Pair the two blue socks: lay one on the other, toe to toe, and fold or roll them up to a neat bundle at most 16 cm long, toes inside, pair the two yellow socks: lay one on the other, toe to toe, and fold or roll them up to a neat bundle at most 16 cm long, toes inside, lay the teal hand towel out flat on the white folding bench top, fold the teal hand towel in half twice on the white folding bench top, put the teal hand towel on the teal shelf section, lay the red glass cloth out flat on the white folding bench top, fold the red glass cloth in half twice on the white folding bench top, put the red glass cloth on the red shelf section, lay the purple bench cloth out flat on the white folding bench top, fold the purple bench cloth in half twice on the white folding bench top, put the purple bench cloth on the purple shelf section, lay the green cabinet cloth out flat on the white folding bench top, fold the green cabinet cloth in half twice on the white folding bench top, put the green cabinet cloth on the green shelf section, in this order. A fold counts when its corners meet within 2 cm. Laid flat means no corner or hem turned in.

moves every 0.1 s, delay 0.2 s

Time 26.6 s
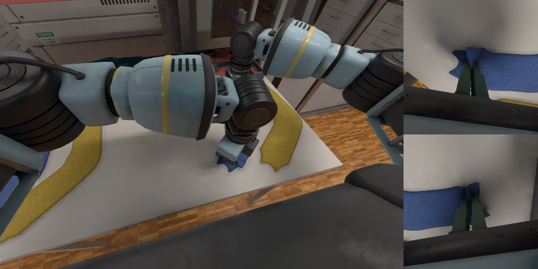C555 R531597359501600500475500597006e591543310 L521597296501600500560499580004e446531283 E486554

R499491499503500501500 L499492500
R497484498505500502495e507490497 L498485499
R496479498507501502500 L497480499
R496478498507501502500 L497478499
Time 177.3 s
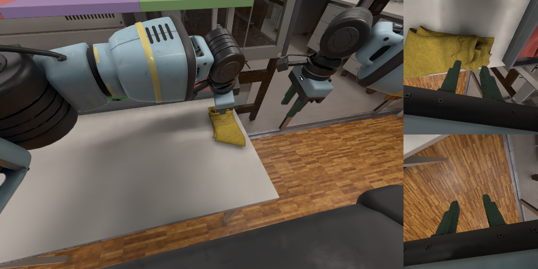C552 R569580338498599510498490599042e628538282 L516581342514591539492462592035e442528285 E488552

L475490483498513506503
R500499500 L470492481498513507500
L467492480498514507500e468488492
L464493480498514507500
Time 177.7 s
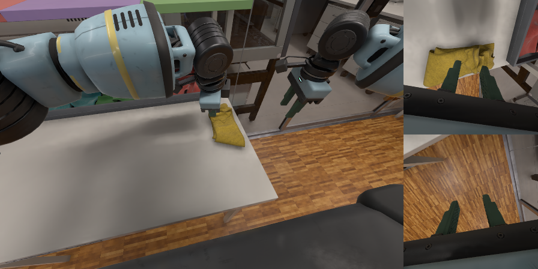C552 R569581338497599510498490599042e628539282 L508577336512593534512464593035e432525284 E488552

L463494481498514508500
L462495482498514508500
L462496483498514507500
L463498485498514506505
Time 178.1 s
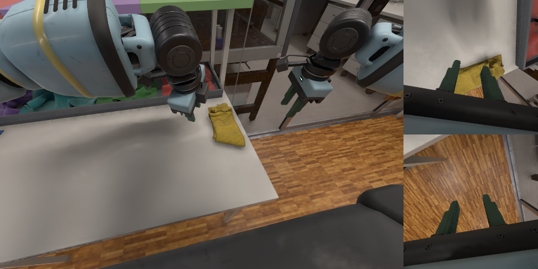C552 R569580338497599510498489599042e628538282 L493573327509595530535468588038e418521280 E488552

L463499487498514507500e471496485
L463500488498514507500e472496484
L461500489499515507497e470499482
L457500488498516507500e468500479
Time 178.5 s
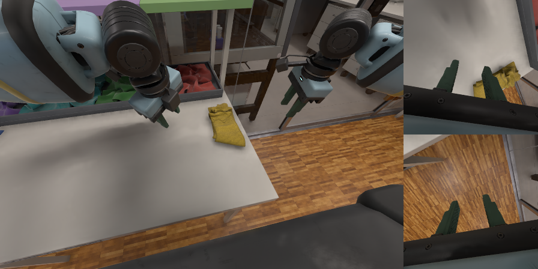C552 R569580338497599510498490599042e628538282 L476572321505596527556475579043e404520274 E488552

L455500488498517507500
L455500489499517507500
L456500489499516507500
L458500489499515507500
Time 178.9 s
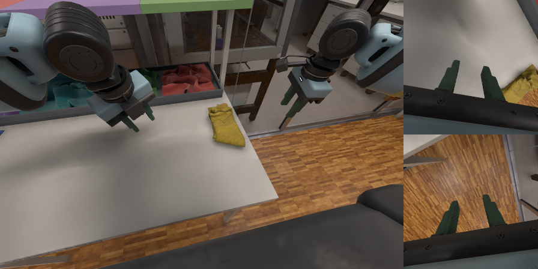C552 R569580338497599510498490599042e628539282 L458572316502597524575483564040e390520265 E488552

L462500490499514506500e478502476
L467500492499512505500e482500478
L475500494499509504500
L483500496499506503500
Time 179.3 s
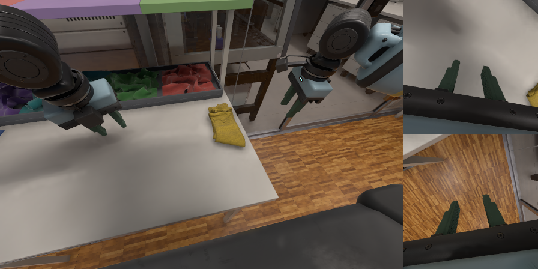C552 R569580338497599510498489599042e628539282 L440572311498597523589491545040e379522254 E488552

L491500498499503502500
L497500500500501501500
hold
L500500500500500500500
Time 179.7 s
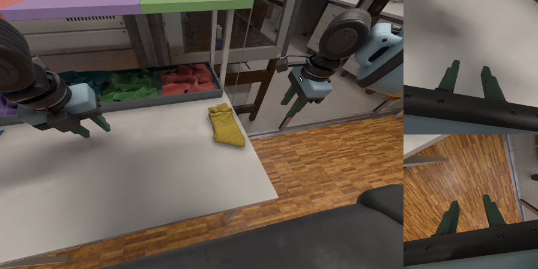C552 R569580338497599510498489599042e628538282 L432572309496597523593496535040e374523249 E488552

hold
hold
R494501497500502500500
R487501493501503499500
R477502488501504499500
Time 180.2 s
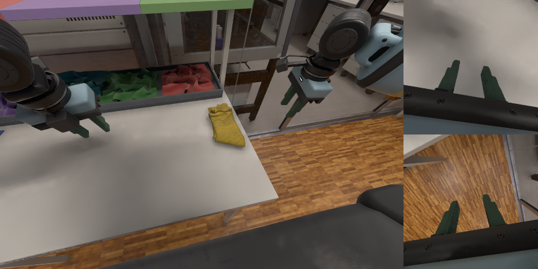C552 R569580338497599510498489599042e628538282 L432572309496597523594496535040e374523249 E488552

R469504483502506499500
R461505480502508499500
R457505479502508499500
R455506479501507499500
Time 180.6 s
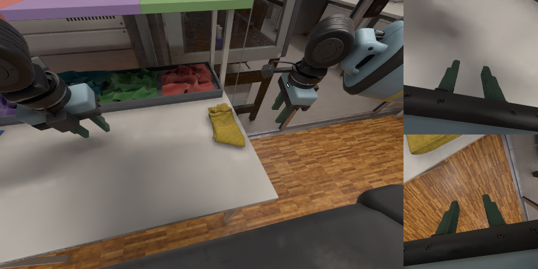C552 R558581332500599513506487599042e625539285 L432572309496597523593496535040e374523249 E488552

R457507480501507500500e471499522
R461507483501506500500e472498520
R467507488501504500500
R473510492
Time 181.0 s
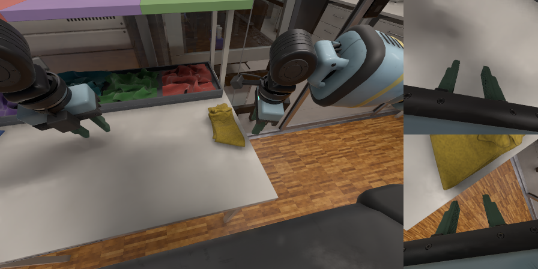C552 R539584324503599515517484597042e614540295 L432573310496597523593496535040e374523249 E488552

R477511495
R481514496
R484514496
R487514497
